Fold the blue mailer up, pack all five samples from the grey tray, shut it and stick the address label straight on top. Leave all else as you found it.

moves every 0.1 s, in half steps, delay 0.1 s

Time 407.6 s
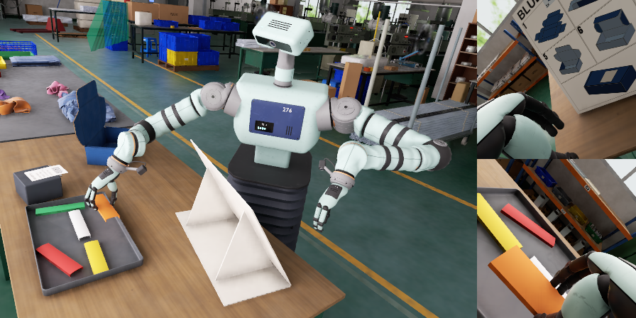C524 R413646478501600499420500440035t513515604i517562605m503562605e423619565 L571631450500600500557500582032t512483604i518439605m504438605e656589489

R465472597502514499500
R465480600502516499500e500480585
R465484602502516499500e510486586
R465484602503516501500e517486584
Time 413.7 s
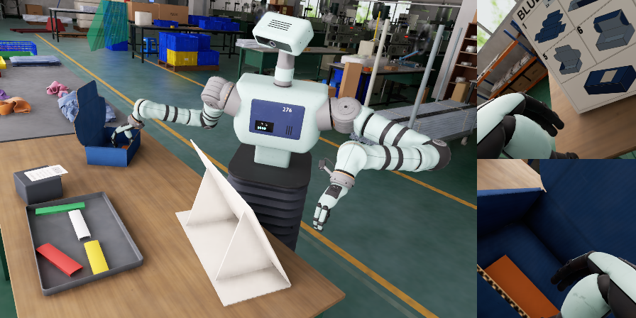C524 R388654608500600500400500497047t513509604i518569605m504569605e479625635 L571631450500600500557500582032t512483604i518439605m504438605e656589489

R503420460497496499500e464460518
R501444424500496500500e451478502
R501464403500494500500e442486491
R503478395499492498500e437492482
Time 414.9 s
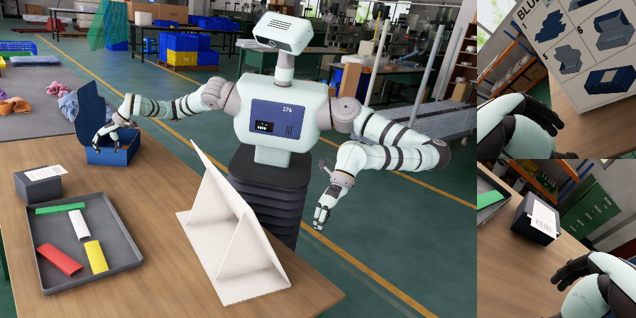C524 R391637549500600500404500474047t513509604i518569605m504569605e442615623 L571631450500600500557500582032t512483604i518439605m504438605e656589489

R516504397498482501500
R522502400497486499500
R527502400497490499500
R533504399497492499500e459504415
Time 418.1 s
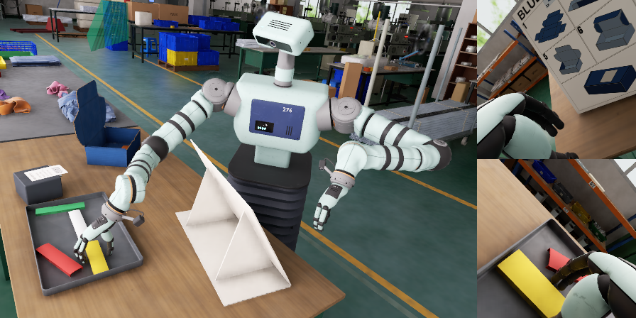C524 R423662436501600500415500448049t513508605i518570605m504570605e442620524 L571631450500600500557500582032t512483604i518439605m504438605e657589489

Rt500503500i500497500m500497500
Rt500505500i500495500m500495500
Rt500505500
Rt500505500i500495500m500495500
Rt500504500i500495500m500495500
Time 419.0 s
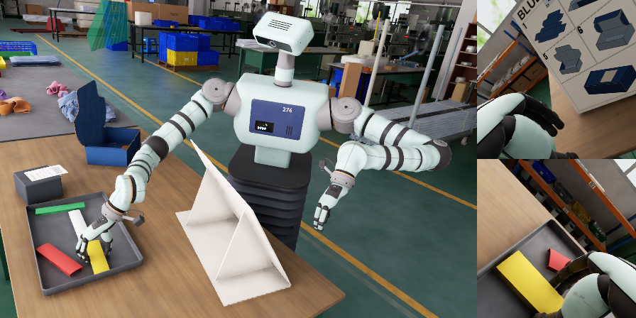C524 R423662436501600500415500448034t513515605i518562606m504561605e442619524 L571631450500600500557500582032t512483604i518439605m504438605e657589489

Rt500504499i500497499m500499499
Rt501511498i500495499m500497499
Rt501519496i500492497m500495498
Ri499491497
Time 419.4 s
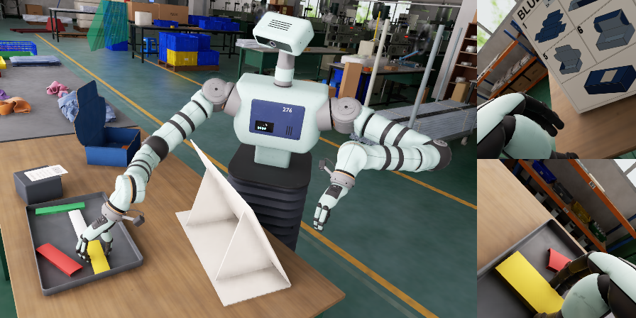C524 R423662436501600500415500448032t513516604i518560605m504561605e442619524 L571631450500600500557500582032t512483604i518439605m504438605e657589489

Rt501518496i499489497m500494498
R501492502
R502486503
R500478504
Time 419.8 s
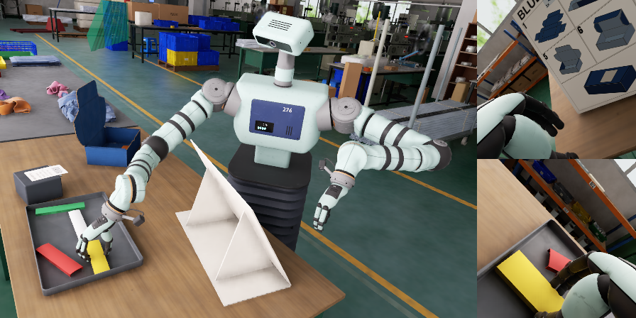C524 R423661436501600500415500448031t513517604i517560605m503560605e442619524 L571631450500600500557500582032t512483604i518439605m504438605e657589489

R500472504
R497458511
R495442524e477488513
R490432544
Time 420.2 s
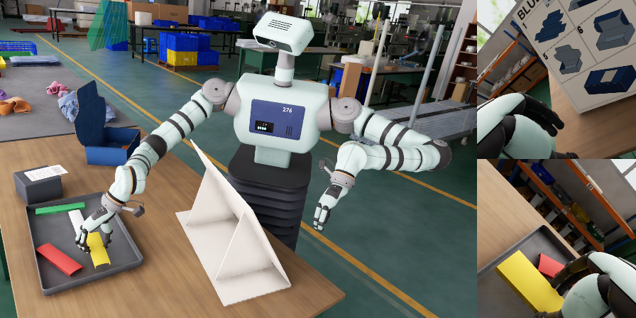C524 R422654437501600500415500448031t513517604i517560605m503560605e440619524 L571631450500600500557500582032t512483604i518439605m504438605e657589489

R486432565500502500500
R479452585500504500500
R474474597502504499500
R469486600502506499500
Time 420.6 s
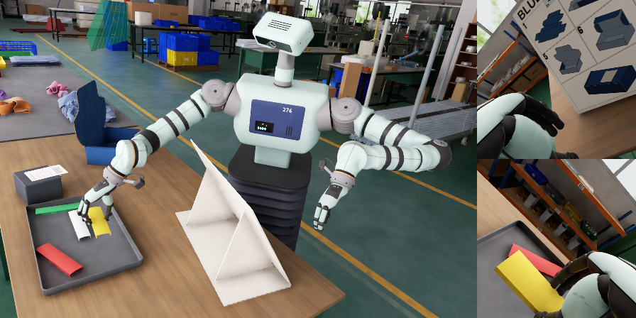C524 R419643453500600498414499449031t513517604i517560605m503560605e432619535 L571631450500600500557500582032t512483604i518439605m504438605e657589489

R468490598502506499500
R468492598503506501500e470494586
R466492599503506501500
R469492600502506499500
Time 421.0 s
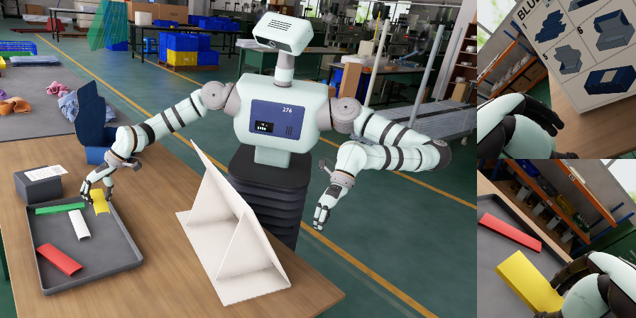C524 R411641474500600499412499453031t513517604i517560605m503560605e425620555 L571631450500600500557500582032t512483604i518439605m504438605e657589489

R469490600502506499500
R469488600502506499500
R472490601502506499500
R472490601502506499500
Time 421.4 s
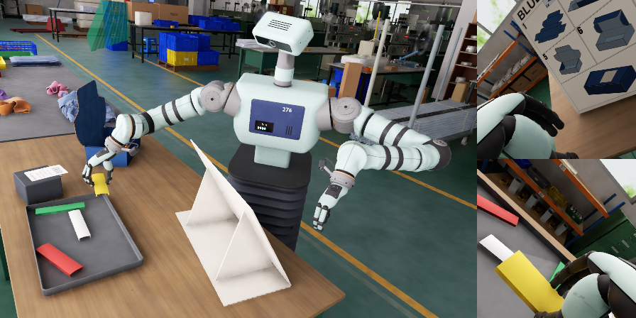C524 R404639496500600498410500456031t513517604i517560605m503560605e421616576 L571631450500600500557500582032t512483604i518439605m504438605e657589489

R470488602503506501500e518494589
R468486603503506501500e526500584
R469488600502508499500
R473490600502508499500
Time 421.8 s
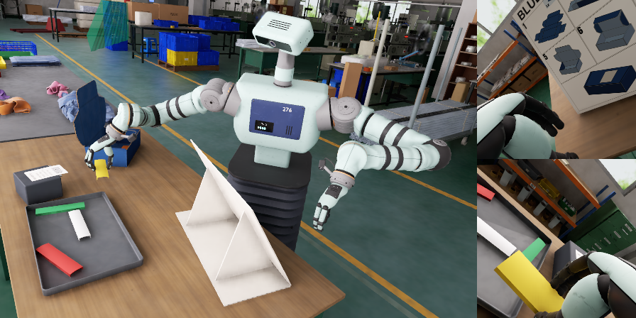C524 R397636518500600499408500460031t513517604i517560605m503560605e425615597 L571631450500600500557500582032t512483604i518439605m504438605e656589489

R477492602503510501500
R481496605503514501500
R484498606500518500500
R486500606500518500500e557510560
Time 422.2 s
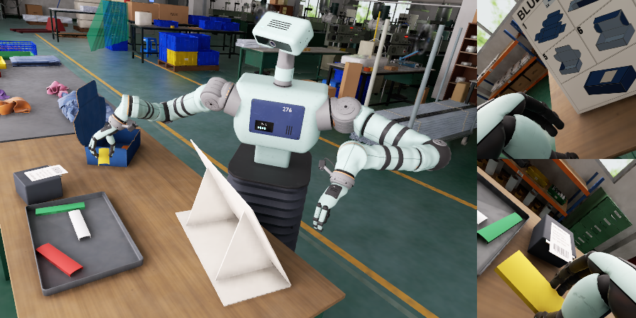C524 R392635540501600499405500468031t513517604i517560605m503560605e434615614 L571631450500600500557500582032t512483604i518439605m504438605e656589489

R489500607503520501500e558508555
R490498604503520501500e558502550
R490496604500520500500e558498546
R485500607500518500500e557500539
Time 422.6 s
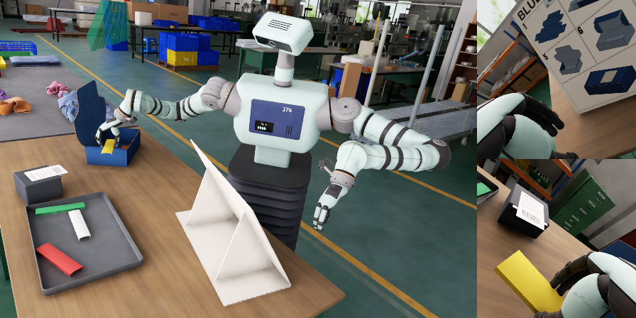C524 R389635563500600499402500482031t513517604i517560605m503560605e447617627 L571631450500600500557500582032t512483604i518439605m504438605e656589489

R477500607503516501500e550500532
R466504599503512501500
R456508593500508500500
R452506594500506500500
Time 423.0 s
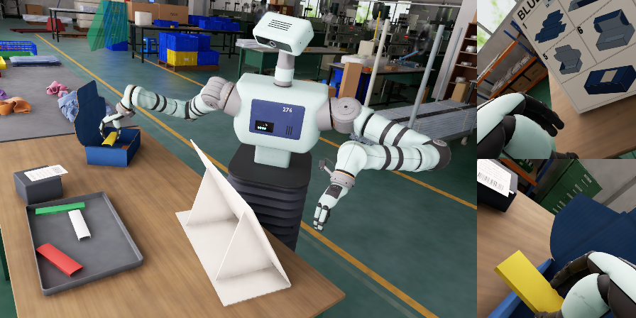C524 R383636585500600499400500492031t513517604i517560605m503560605e458617634 L571631450500600500557500582032t512483604i518439605m504438605e656589489

R454504590501506502500
R467504571501506502500
R480502550501504502500
R490500526
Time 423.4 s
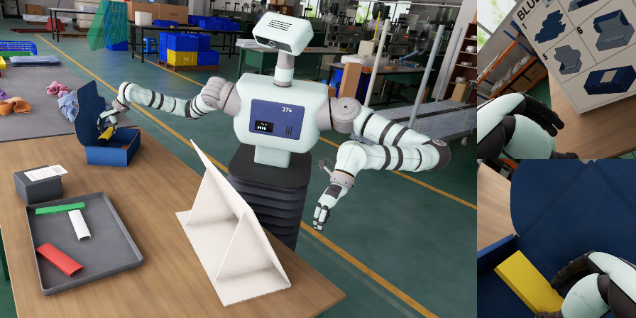C524 R374638602501600499400501496031t513517604i517560605m503560605e460616635 L571631450500600500557500582032t512483604i518439605m504438605e656589489

hold
hold
hold
R501512506e505514493
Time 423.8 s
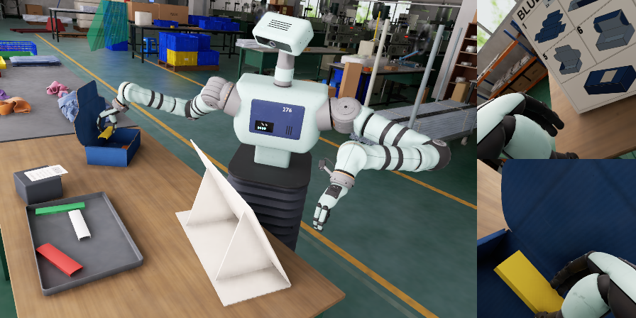C524 R373638604500600499400500497031t513517604i517560605m503560605e460616636 L571631450500600500557500582032t512483604i518439605m504438605e656589489

R502528512e510524490
R502540515
R502552512
R501556506
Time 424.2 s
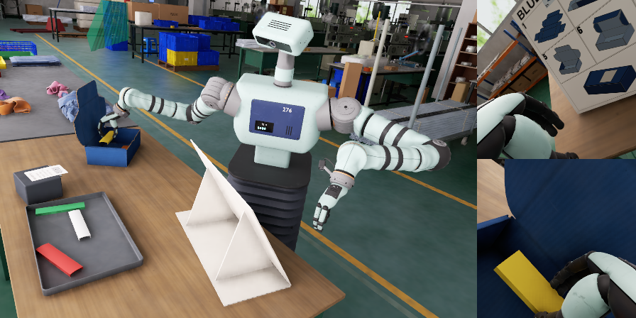C524 R373646607500600499400500497031t513517604i517560605m503560605e463620634 L571631450500600500557500582032t512483604i518439605m504438605e656589489

R501554502
R503544501
R504530503
R503522501
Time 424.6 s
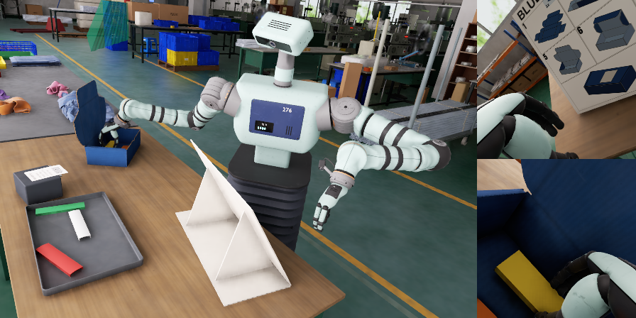C524 R373658607500600499400500497031t513517604i517560605m503560605e465626631 L571631450500600500557500582032t512483604i518439605m504438605e656589489

R501518502
R502512503
R502506503
R501502502
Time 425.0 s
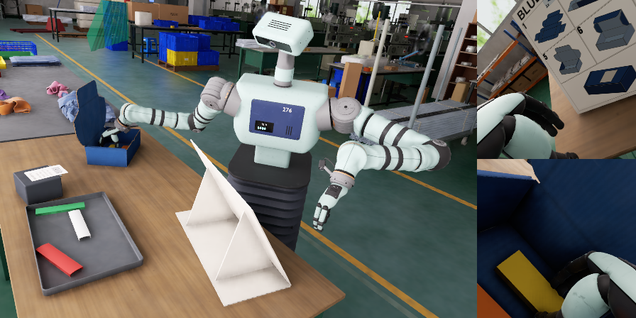C524 R373662607500600499400500497031t513517604i517560605m503560605e466628629 L571631450500600500557500582032t512483604i518439605m504438605e656589489

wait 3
Rt500509498i500495499m500497499
Rt501500500i500499500m500499500
Rt500499500i500501500m500501500
Rt500499500i500502500m500502500
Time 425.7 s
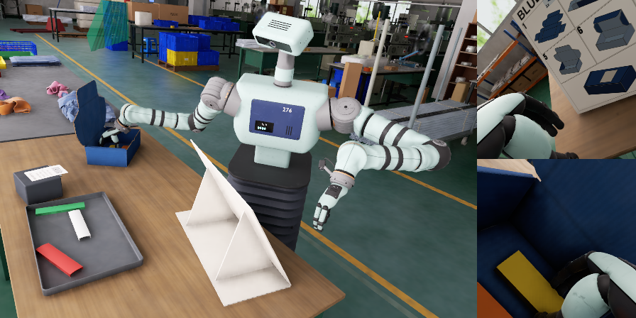C524 R373662607500600499400500497032t513516604i517560605m503561605e466628629 L571631450500600500557500582032t512483604i518439605m504438605e656589489

Rt500499500i500503500m500503500
Rt500498500i500503500m500503500
Rt500495500i500505500m500505500
Rt500496500
hold
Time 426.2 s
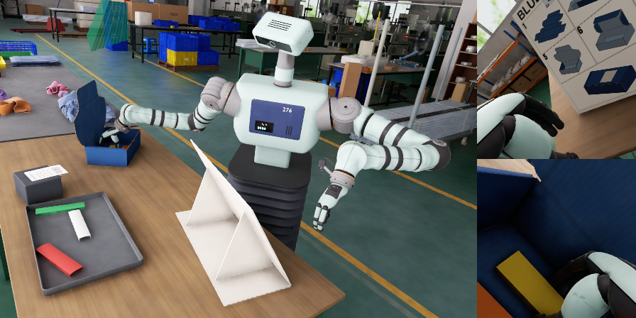C524 R373662607500600499400500497039t513513604i517564605m503565605e466628629 L571631450500600500557500582032t512483604i518439605m504438605e656589489

Rm500502500
Ri500501500
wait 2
R501470502
R503440501e492478514
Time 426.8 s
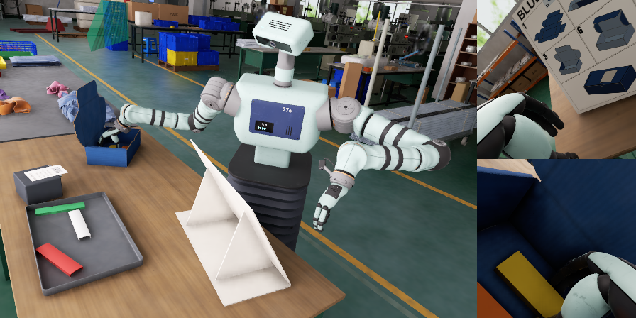C524 R373661607500600499400500497045t513510604i517568605m503568605e466628629 L571631450500600500557500582032t512483604i518439605m504438605e656589489

R504418500e486468519
R505408493e481458524
R516420468e483462519
R527440441500496500500e485474511
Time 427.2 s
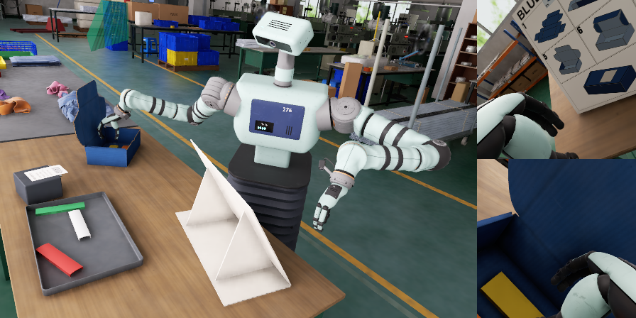C524 R374644605500600499400500497045t513510604i517568605m503568605e464621634 L571631450500600500557500582032t512483604i518439605m504438605e656589489

R537464422500494500500e486488503
R542482412499494498500e484496495
R543488409499494498500e478498489
R540488409499494498500e472498486
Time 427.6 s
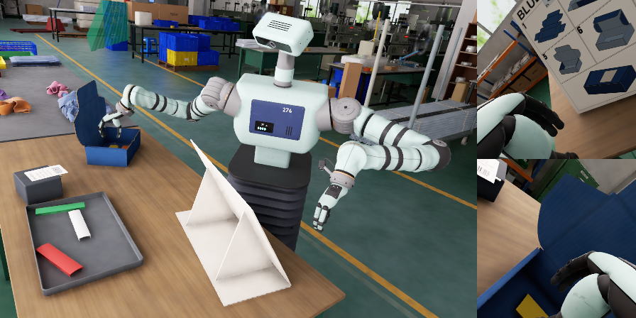C524 R383637588500600500400500493045t513510604i517568605m503568605e461618635 L571631450500600500557500582032t512483604i518439605m504438605e656589489

R534494405499490498500e460500479
R525498401499486498500e453502469
R518500401499482498500
R514502403498482501500
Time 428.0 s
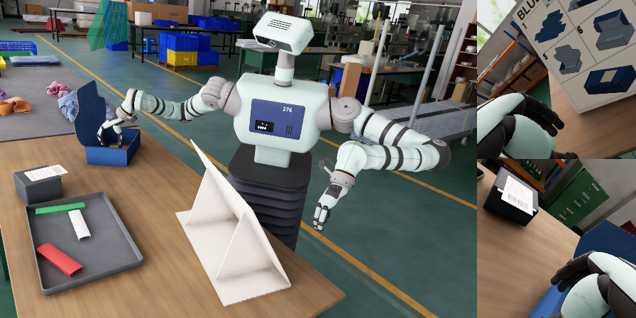C524 R389636566500600500401500484045t513510604i517568605m503568605e452618630 L571631450500600500557500582032t512483604i518439605m504438605e656589489

R511504402498482501500
R510500400497480499500
R509500401497480499500
R510502403500480500500
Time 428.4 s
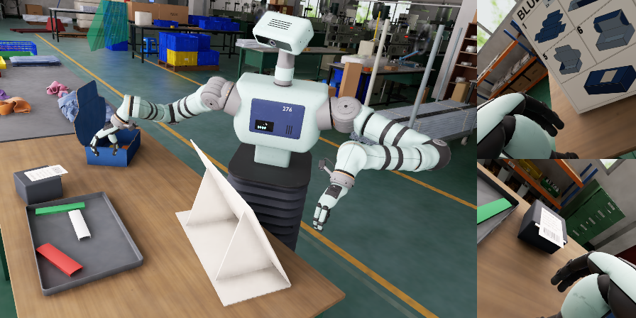C524 R392638543500600500405500470045t513510604i517568605m503568605e440618619 L571631450500600500557500582032t512483604i518439605m504438605e656589489

R510504403500480500500e454506430
R509506401497480499500e461510426
R509504401497480499500e464506424
R510502400497480499500
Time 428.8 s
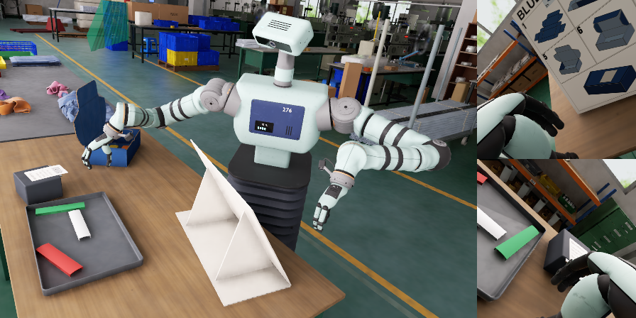C524 R393640521500600501410501456045t513510604i517568605m503568605e429618603 L571631450500600500557500582032t512483604i518439605m504438605e656589489

R509504398497480499500
R508504399498480501500
R507504402498480501500
R509506401497480499500
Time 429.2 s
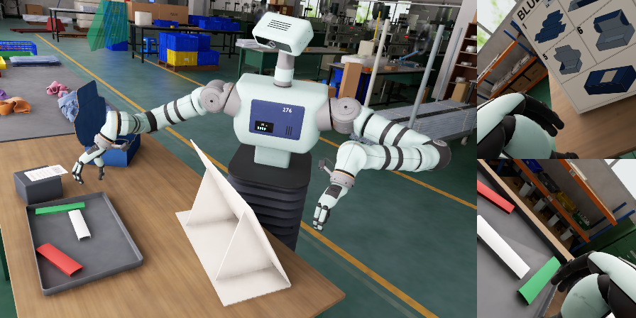C524 R395641499500600501417501444045t513510604i517568605m503568605e423618585 L571631450500600500557500582032t512483604i518439605m504438605e656589489

R509504401497480499500
R509502401497480499500e507510411
R508504399496480500500
R507506398496480500500
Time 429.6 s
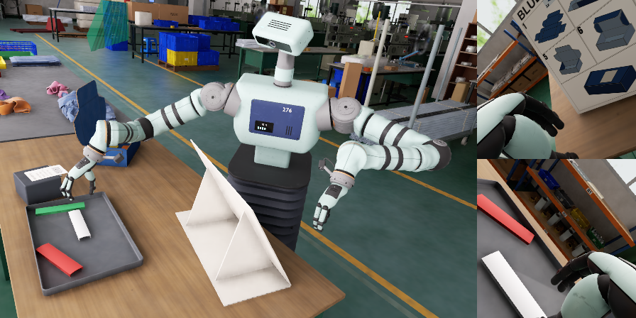C524 R396643476501600501427501432045t513510604i517568605m503568605e422618566 L571631450500600500557500582032t512483604i518439605m504438605e656589489

R507506398498480501500
R509506398498480501500
R510504400497480499500
R510508403496480500500
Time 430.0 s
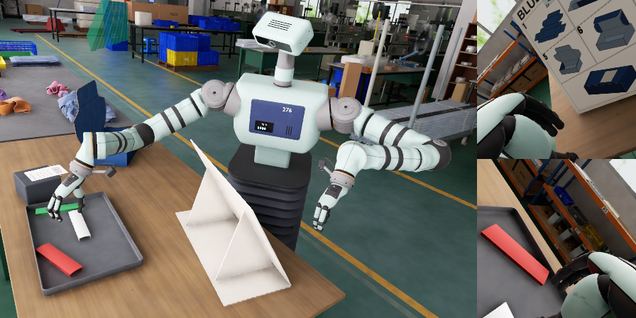C524 R397645454501600501438502422045t513510604i517568605m503568605e426617545 L571631450500600500557500582032t512483604i518439605m504438605e656589489

R511528414497484502500
R511548430498490501500
R509548451
R509540472
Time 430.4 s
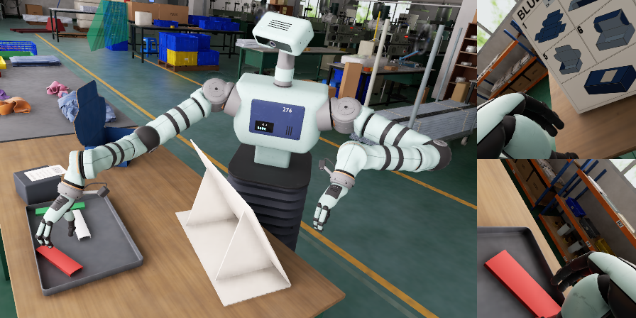C524 R399653436502600501446502416045t513510604i517568605m503568605e434612527 L571631450500600500557500582032t512483604i518439605m504438605e657589489

R508522489
hold
hold
hold
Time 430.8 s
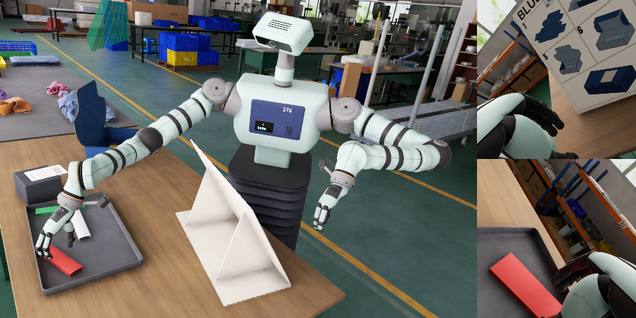C524 R400657433501600500446501416045t513510604i517568605m503568605e437612522 L571631450500600500557500582032t512483604i518439605m504438605e657589489

hold
hold
R506508499
R510516497
R508514498
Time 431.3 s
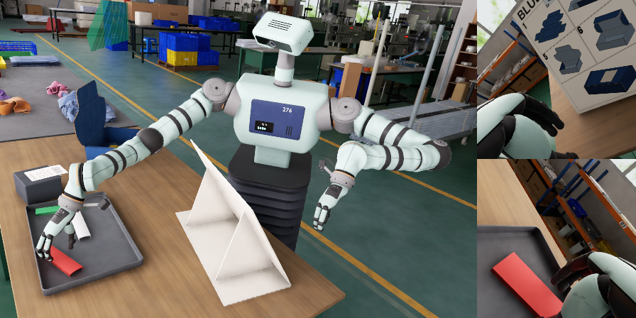C524 R401659432501600500446501416045t513510604i517568605m503568605e438612522 L571631450500600500557500582032t512483604i518439605m504438605e657589489

R503512501
R499508503
R499504503
hold
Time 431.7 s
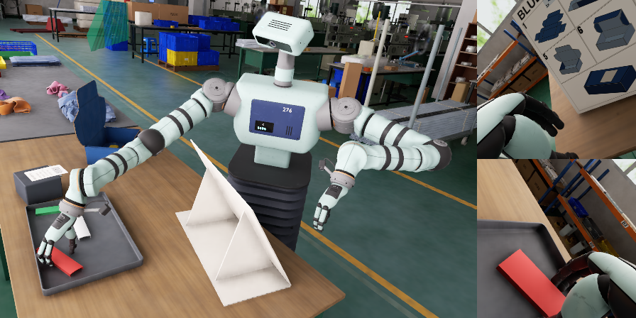C524 R401662432501600500446501416045t513510604i517568605m503568605e439612521 L571631450500600500557500582032t512483604i518439605m504438605e657589489

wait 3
R502496503
R503496505
hold
hold
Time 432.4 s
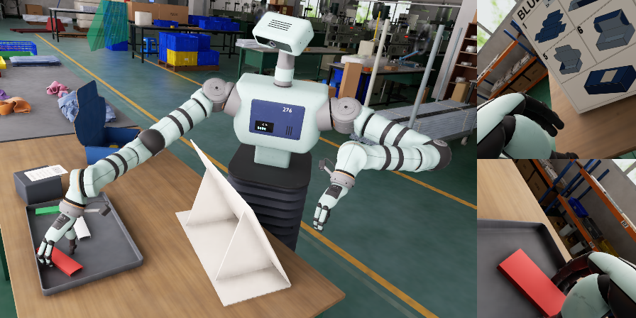C524 R401662432501600500446501416045t513510604i517568605m503568605e439613521 L571631450500600500557500582032t512483604i518439605m504438605e657589489

hold
Rt500506500i500495500m500495500
hold
hold
Rt500504500i500496500m500495500
